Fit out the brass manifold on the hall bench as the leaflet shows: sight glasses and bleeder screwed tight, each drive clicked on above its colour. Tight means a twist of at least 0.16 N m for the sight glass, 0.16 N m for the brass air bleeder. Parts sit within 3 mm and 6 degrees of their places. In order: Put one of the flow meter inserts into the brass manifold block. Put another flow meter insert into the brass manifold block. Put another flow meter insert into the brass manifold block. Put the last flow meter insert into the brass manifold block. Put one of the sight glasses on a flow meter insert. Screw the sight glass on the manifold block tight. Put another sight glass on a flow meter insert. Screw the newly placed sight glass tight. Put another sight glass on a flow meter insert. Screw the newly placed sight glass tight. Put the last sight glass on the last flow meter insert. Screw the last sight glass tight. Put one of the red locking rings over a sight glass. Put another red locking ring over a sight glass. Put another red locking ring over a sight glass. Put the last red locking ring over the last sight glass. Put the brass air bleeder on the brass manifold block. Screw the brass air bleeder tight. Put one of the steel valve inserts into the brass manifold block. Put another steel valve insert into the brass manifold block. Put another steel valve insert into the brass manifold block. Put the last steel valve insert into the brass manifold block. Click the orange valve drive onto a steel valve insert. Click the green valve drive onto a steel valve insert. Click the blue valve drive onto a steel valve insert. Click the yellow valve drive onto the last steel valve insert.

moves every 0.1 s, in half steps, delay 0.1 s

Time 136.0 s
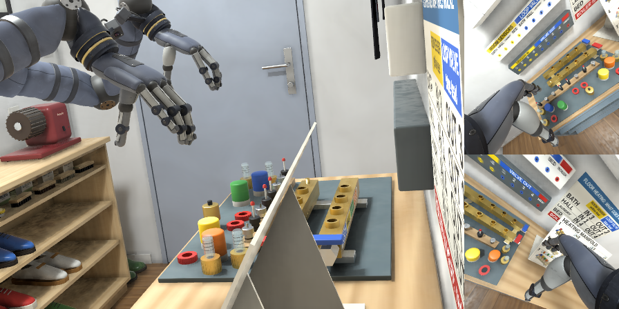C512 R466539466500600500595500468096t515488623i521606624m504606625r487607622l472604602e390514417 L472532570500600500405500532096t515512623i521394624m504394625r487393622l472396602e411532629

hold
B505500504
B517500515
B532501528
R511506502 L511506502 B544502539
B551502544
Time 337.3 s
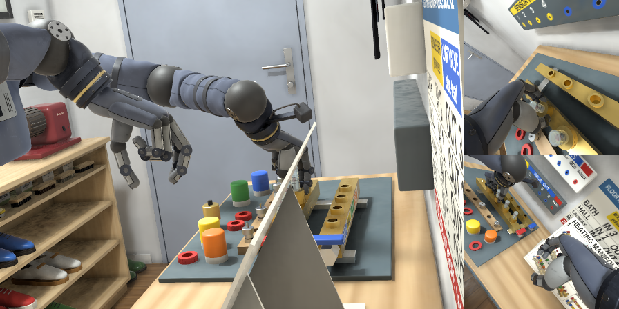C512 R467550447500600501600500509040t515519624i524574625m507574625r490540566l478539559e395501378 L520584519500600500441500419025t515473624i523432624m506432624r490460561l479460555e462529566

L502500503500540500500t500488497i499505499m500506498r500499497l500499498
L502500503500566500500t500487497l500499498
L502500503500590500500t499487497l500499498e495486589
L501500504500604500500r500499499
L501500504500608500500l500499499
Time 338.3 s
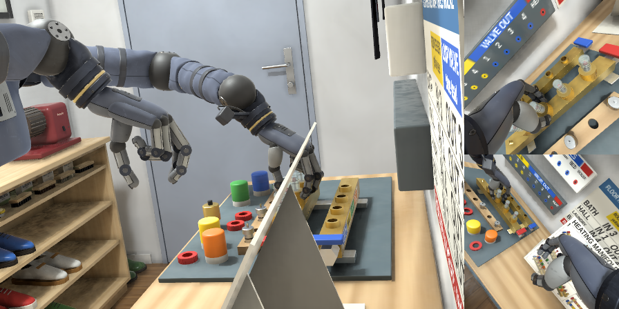C512 R466550447500600501600499509040t515519624i524574625m507574625r490540566l478539559e395501378 L520584519500600501413499550024t517473624i523434625m506433624r490458556l478458551e458522599

L504502502497570500500t497487496m500505499r499499500
L504500502499568498500
L506502501500570500500
L504502499500574500500
L504500499499580498500
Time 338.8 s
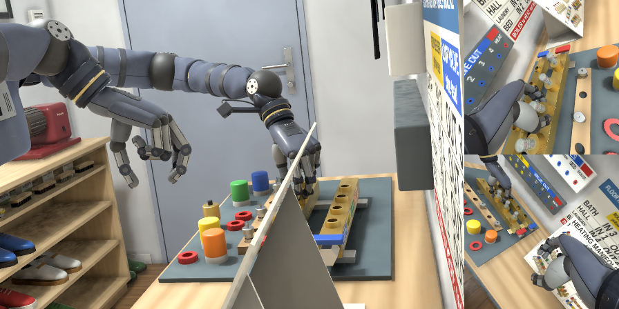C512 R466550447500600501600499509040t515519624i524574625m507574625r490540566l478539559e395501378 L520584519500600501470499595024t517472624i523434625m506433625r490457556l478458551e459525594

L506500501497582500500
L504500499498570501500
L503500498500554500500t496488497
L503500498500530500500
L503500498500510500500
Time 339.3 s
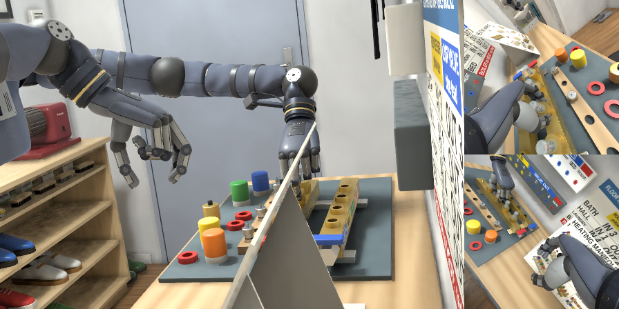C512 R467550447500600501600499509040t515519624i524574625m507574625r490540566l478539559e395501378 L520584520500600500528500596024t517472624i523433625m506433625r490457556l478458551e462525577

hold
hold
hold
Lt495489497
L503500498499490498500t498495499i500502500m500503499
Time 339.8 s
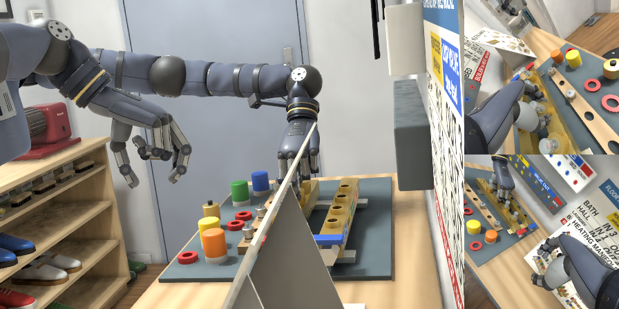C512 R466550447500600501600499509040t515519624i524574625m507574625r490540566l478539559e395501378 L520584520500600500532500595024t516472624i523433625m506433625r490457556l478458551e463525575

L503500498499476498500t501500500i500499500m500499500
L503500498499448498500t500501500i500498500m500498500
L503500498500422500500t500502500i500497500m500497500
L500500500500418500500t500503500i500497500m500496500e480492583
L497500500497424500500t500503500i500497500
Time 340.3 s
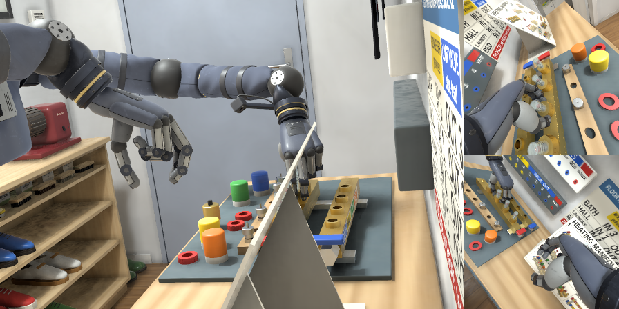C512 R467550447500600501600500509040t515519624i524574625m507574625r490540566l478539559e395501378 L521584519500600501487499599030t516475624i524430625m506430625r490457556l478458551e460527589

L498498497497426500500i500499500
L499500498500428500500t500502500r500500501l500500501
L500500500500430500500i500499500r500502503l501502502e495490516
L500500500498430501500t499502500r500501504l500501503
L500500500500426500500m500499500r500500504l501502505
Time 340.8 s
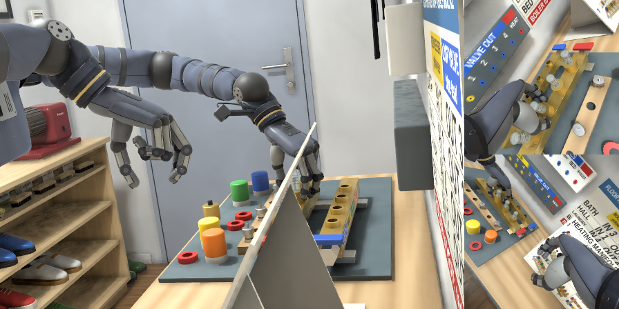C512 R467550447500600501600500509040t515519624i524574625m507574625r490540566l478539559e395501378 L521584519500600500427500568035t516478624i524428625m506427625r490458558l478460553e457523600

L500500497500422500500i500499500r500501503l500500503
L500500497500414500500r500500502
L500500500500406500500r500500502l500500502
L501500502502404499500r500500502e518512431
L501500502503404500500r500500502
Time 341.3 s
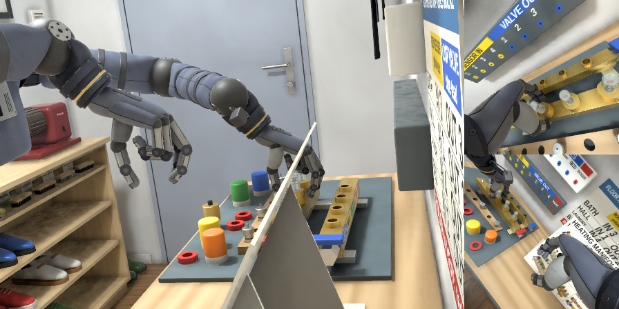C512 R467550447500600501600500509040t515519624i524574625m507574625r490540566l478539559e395501378 L520584519500600499400500495038t515479624i524427625m506426625r490459563l478460557e459526593

L500498500501402502500r500500502l501500501
L499500498501406502500t500496500i500503500m500504500r500501502l501500502e509508406
L497500500503424500500t500489500i500511500m500511500
L497500500503444500500t500496500i500501500m500501500l501500500
L498502501501472502500t501493498i499501499m500501499r500500498l500500498
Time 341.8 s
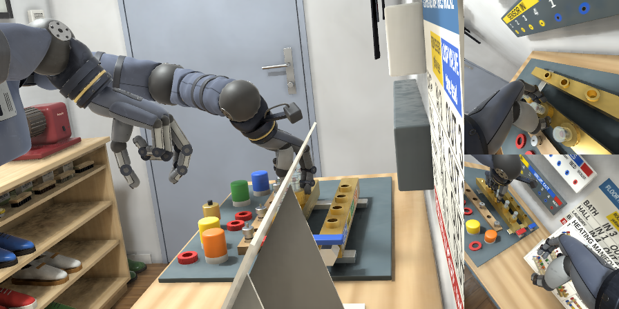C512 R467550447500600501600500509040t515519624i524574625m507574625r490540566l478539559e395500378 L521583519501600500435500424027t515475625i524433625m506432626r490460566l479461560e462529571

L500502503501498502500t502490497i499501499m500502498r500500497
L501500502501522502500r500500497l501500497
L502500503500542500500t501490498i500504500m500504499r500500497
L502500503500564500500r500500497l501499498e499490568
L502500503500582500500r500500497l500500498
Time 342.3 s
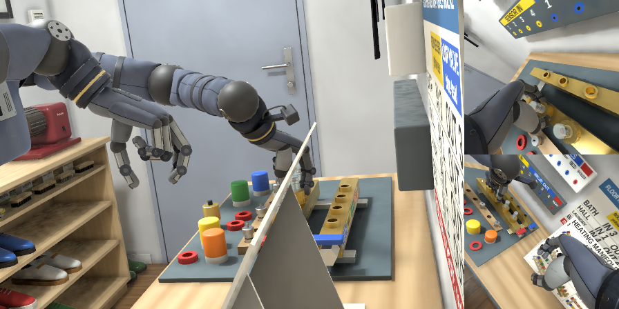C512 R467550447500600501600500509040t515519624i524574625m507574625r490540566l478539559e395501378 L520584519500600500424500435026t515473624i523432625m506432624r490460562l479460556e462529571

L502500503500592500500r500500497l500500498
L501500502498594501500l500500498e487484582
L501502502498592501500r500499497l500499498
L503502500500592500500
L501502502500592500500
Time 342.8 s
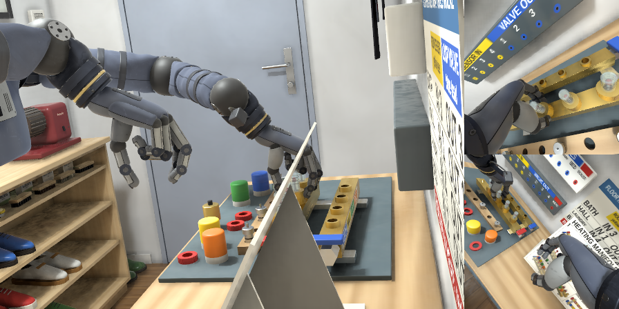C512 R467550447500600501600499509040t515519624i524574625m507574625r490540566l478539559e395501378 L520584519500600500401499514026t516474624i523433625m506433624r490459558l478460553e459526593

L501502502498588501500t499489498m500502500r500499499l500499499e492472536
L503502500498580501500
L503502500499574498500t496491498r500499499l500499499
L505500504498566497500m500503499r500498499
L507500502497558500500t494492498
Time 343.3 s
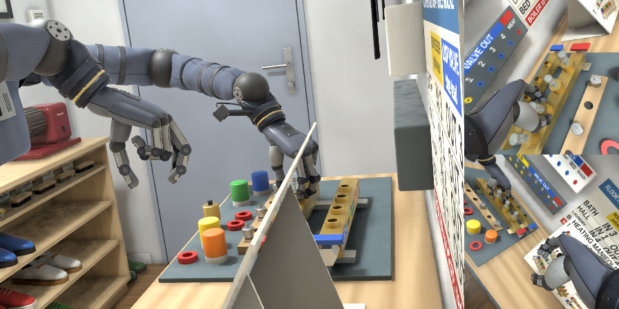C512 R466550447501600501600499509040t515519624i524574625m507574625r490540566l478539559e395501378 L520584519500600501438499579023t519472624i523434625m506432625r490458556l478458551e457521600

L507500502497546500500t492492497
L507500502499524498500t490492497
L508500501499508498500
Lt490493498
Lm501502499
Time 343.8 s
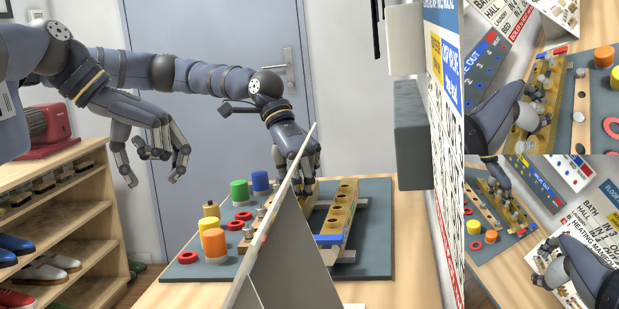C512 R466550447501600501600499509040t515519624i524574625m507574625r490540566l478539559e395501378 L520584519499600500461500592023t521472624i523434625m506433625r490457556l478458551e458524597

Lt489488496i500504498m501505498r499500501
L507500502499506498500t489478492i499509497m500509497l501501501
L507500502500512497500t490473490i499510497m500511496l501500500
L508498501502522499500
L508498501500532500500t489474490r500500499
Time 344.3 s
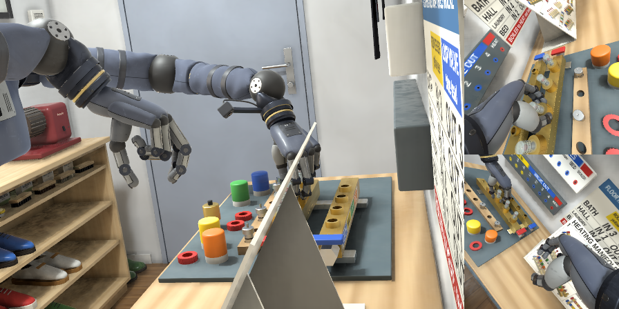C512 R466550447501600501600499509040t515519624i524574625m507574625r490540566l478539559e395501378 L520584519500600500466500594021t521470624i524435624m506433624r490457557l478458551e458525597

L508500501499542498500
L508498501499548498500t487474489
L508498501499544498500e513496458
L507498500499534498500
L507498500499518498500t484476489m500512495
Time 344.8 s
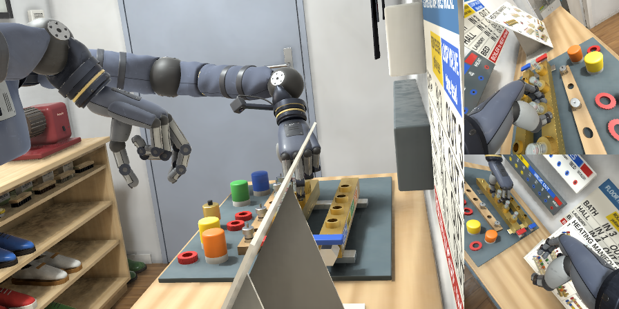C512 R466550447501600501600499509040t515519624i524574625m507574625r490540566l478539559e395500378 L519584519499600500504500600019t521469623i524437624m506432625r490457556l478458551e460526587

L512498499
hold
hold
Li499506498m500514495
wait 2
Lt493485495i500504499m500509497
L514498499500500497500t497497499i500501500m500502499
L514496499t500501500i500499500m500499500
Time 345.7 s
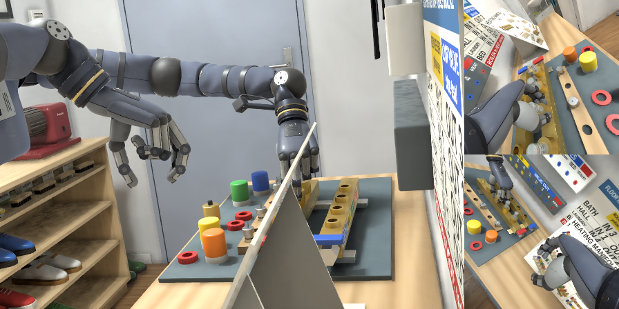C512 R466550447501600501600499509040t515519624i524574625m507574625r490540566l478539559e395501378 L519584519499600500506500600018t521469623i524438624m506432625r490457556l478458551e460526587

L512492499t498502500i499498500m500498500
L510478500t497503500i499497500m500497500
L507462500499498498500t496506500i500495500m500495500r500500501l500500501
L504444502499492498500t493508500i500493500r500502503l501502503
L498436507500484500500t494507501r500503504l501503504
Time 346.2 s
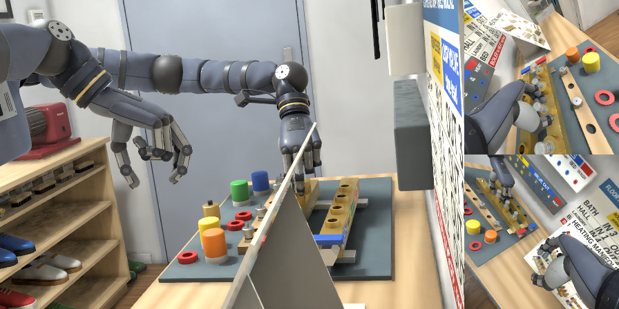C512 R467550447500600501600500509040t515519624i524574625m507574625r490540566l478539559e395500378 L521578519500600500504500600031t521476623i524431624m506427625r490457557l478458552e461523589

L490444517500474500500i500496501r500503504l501503504
L486462531500466500500r500501506l500501504e484476565
L483476538498462501500e476476571
L481486542498462501500i500499500m500499501l500499503
L478492544500464500500r500500502l500500502
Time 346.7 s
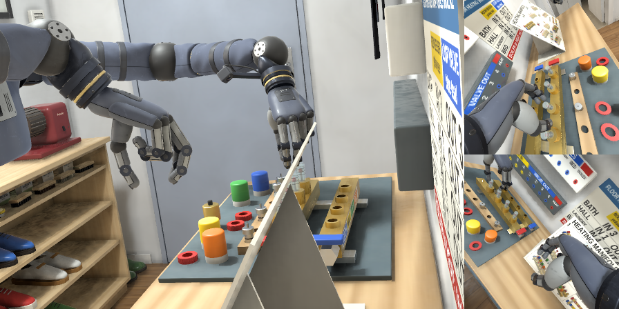C512 R467550447500600501600500509040t515519624i524574625m507574625r490540566l478539559e395501378 L518567525500600500479500598041t516482624i524426625m506426625r490460564l479461557e457517602

L478496544500464500500m500499500r500500501
L481498544500462500500
L482500546500462500500t499501500m500499500
L481504544500464500500
L483504543500464500500i500499500
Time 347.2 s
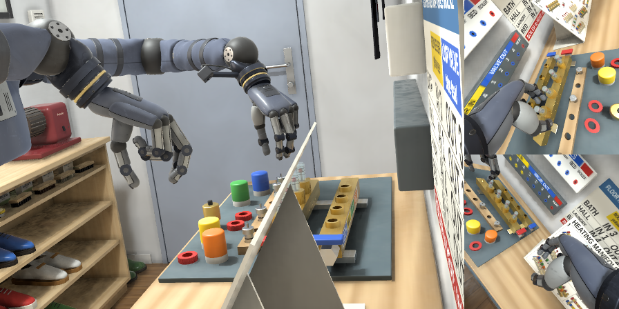C512 R467550447500600501600500509040t515519624i524574625m507574625r490540566l478539559e395500378 L513566538501600500446500584042t515482624i524425625m506424625r490460566l478461559e448514618

L483506543498462501500
L481508542500462503500t500501500
L481508542501464502500e473494528
L483508543500464500500i500499500m500499500e472490529
L483510543500462500500e471498527
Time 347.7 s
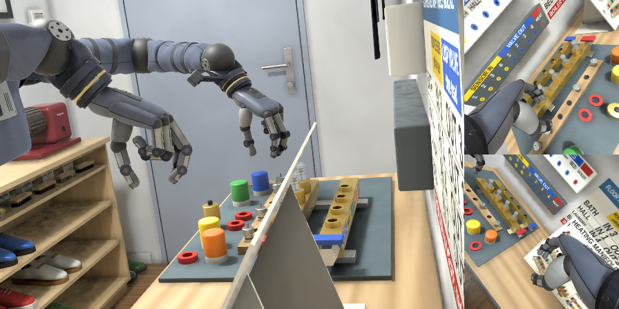C512 R467550447500600501600500509040t515519624i524574625m507574625r490540566l478539559e395501378 L508568550500600500420500560044t515483624i524424625m506424625r490460566l478461559e440512628

L480512543501462502500t500501500e473504523
L480512543501462502500e476504518
L480512543500464500500e474504519
L480512543500464500500e476500518
L479512541500462500500
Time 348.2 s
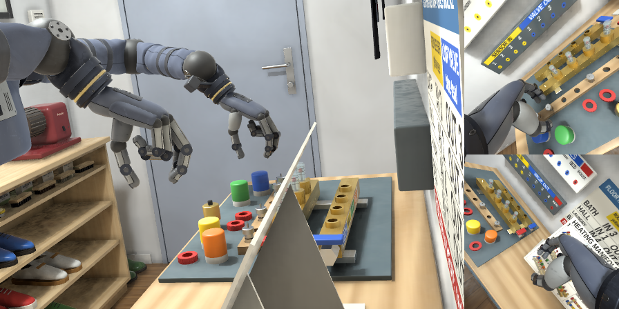C512 R467550447500600501600500509040t515519624i524574625m507574625r490540566l478539559e395501378 L502571562500600500404500528045t515484624i524423625m506423625r490460566l478461559e432513635

L482512539500462500500
L483516540501464502500
L484518542501464502500
L484518542501462502500
L483520540500462500500
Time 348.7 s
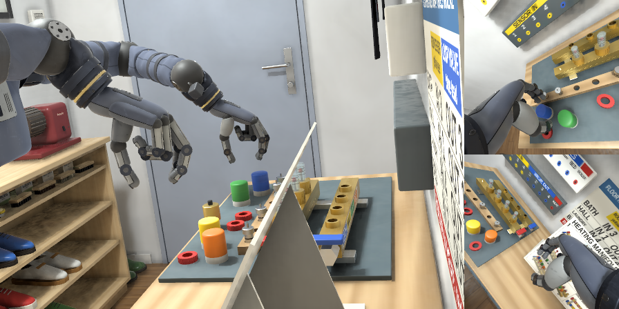C512 R467550447500600501600500509040t515519624i524574625m507574625r490540566l478539559e395501378 L497575574500600500400500492046t515484624i524423625m506423625r490460566l478461559e427514638

L485520539502464499500
L485522539501464502500
L485526536501464502500
L487534530500464500500
L490540520500468500500
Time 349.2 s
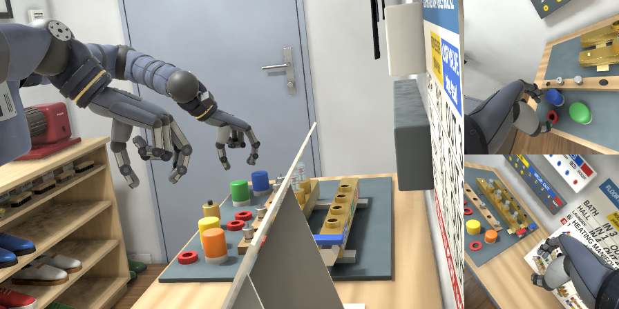C512 R467550447500600501600500509040t515519624i524574625m507574625r490540566l478539559e395501378 L493581585500600500409500458046t515484624i524423625m506423625r490460566l478461559e424516639

L494542512501482502500
L498538504
L502522499
Le504494499
L499500498
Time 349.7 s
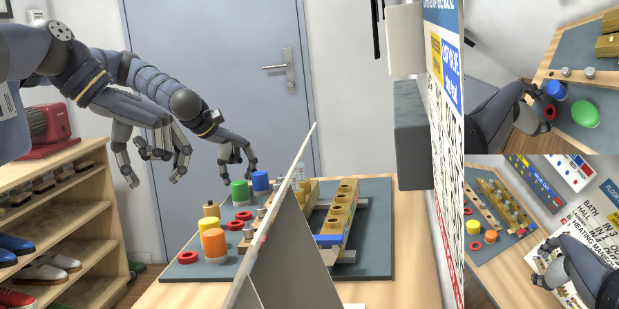C512 R467550447500600501600500509040t515519624i524574625m507574625r490540566l478539559e395501378 L492591588499600500417499445046t515484624i524423625m506423625r490460566l478461559e426520637

hold
hold
hold
L500512500
L500526500
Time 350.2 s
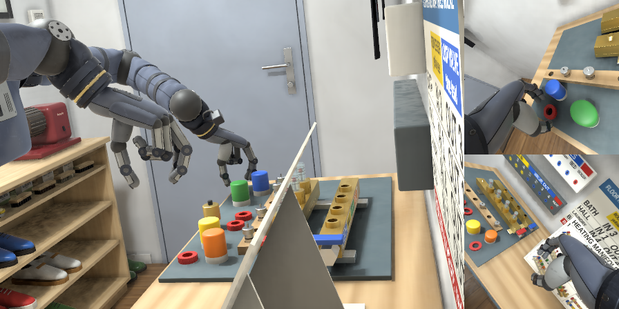C512 R467550447500600501600500509040t515519624i524574625m507574625r490540566l478539559e395501378 L492591587499600500417500445046t515484624i524423625m506423625r490460566l478461559e426519637

L499530498
L499528498
L499518498
L500508500
hold
